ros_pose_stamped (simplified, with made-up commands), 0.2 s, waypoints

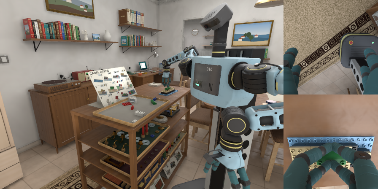R -34 -725 70, -1 0 -100, -84 -54 1, 0, tips 19 -2 130, 19 7 131, -19 4 131, -19 -5 130. L 282 345 -2, 0 0 -100, 0 -100 0, 112, tips 19 66 131, 19 -66 131, -19 -66 131, -19 66 131. Base. Camera 663 667 421, -29 -92 -27, -95 31 -2
right_pose: {position: {x: -0.0337, y: -0.7252, z: 0.0701}, orientation: {x: 0.879, y: -0.478, z: -0.002, w: 0.002}}
right_gripper: {position: 0.0000}
right_thumb: {thumb_x: 0.0186, thumb_y: -0.0025, thumb_z: 0.1300}
right_index: {index_x: 0.0186, index_y: 0.0070, index_z: 0.1311}
right_middle: {middle_x: -0.0186, middle_y: 0.0041, middle_z: 0.1305}
right_ring: {ring_x: -0.0186, ring_y: -0.0049, ring_z: 0.1298}
left_pose: {position: {x: 0.2823, y: 0.3454, z: -0.0023}, orientation: {x: 1.000, y: 0.000, z: 0.000, w: 0.000}}
left_gripper: {position: 0.1117}
left_thumb: {thumb_x: 0.0185, thumb_y: 0.0661, thumb_z: 0.1310}
left_index: {index_x: 0.0186, index_y: -0.0661, index_z: 0.1310}
left_middle: {middle_x: -0.0186, middle_y: -0.0661, middle_z: 0.1310}
left_ring: {ring_x: -0.0186, ring_y: 0.0661, ring_z: 0.1310}
base: {forward: 0.0000, left: 0.0000, turn_left: 0.000}

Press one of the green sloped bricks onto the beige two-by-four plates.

right_pose: {position: {x: -0.0328, y: -0.7273, z: 0.0550}, orientation: {x: 0.879, y: -0.477, z: 0.000, w: -0.002}}
right_thumb: {thumb_x: 0.0186, thumb_y: 0.0181, thumb_z: 0.1173}
right_index: {index_x: 0.0186, index_y: -0.0256, index_z: 0.1082}
right_middle: {middle_x: -0.0186, middle_y: -0.0274, middle_z: 0.1079}
right_ring: {ring_x: -0.0186, ring_y: 0.0253, ring_z: 0.1086}
left_pose: {position: {x: 0.2825, y: 0.3435, z: -0.0011}, orientation: {x: 1.000, y: 0.000, z: -0.001, w: 0.000}}
base: {forward: 0.0000, left: 0.0000, turn_left: 0.001}
